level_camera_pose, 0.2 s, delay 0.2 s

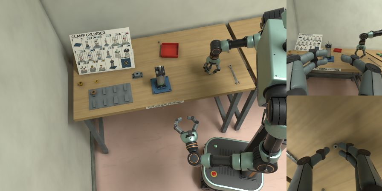R 347 1426 1102, 0 100 -1, -92 1 39, 22, tips 0 -20 145, 12 19 146, -12 19 147. L 112 1237 651, -17 -11 98, 99 0 17, 29, tips 0 24 129, 12 -23 131, -12 -23 131. Base. Camera 2317, -7 84 54, 100 9 0
R587856526500600499408501539022t500500500i500500500m500500500 L528809413483489598599500517029t500500500i500500500m500500500 B500500500

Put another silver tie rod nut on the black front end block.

R587857526500600499408500539022t500501500i500499500m500499500 Li500501500
